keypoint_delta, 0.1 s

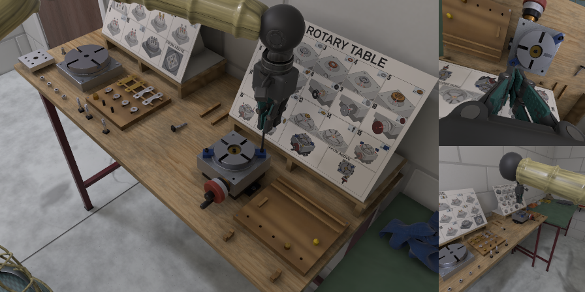R 115 610 679, -1 100 0, -71 0 71, 4. Base. Camera 1650, 0 71 70, 100 0 0

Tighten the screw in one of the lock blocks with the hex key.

R501500497495501501506501499 B500500500
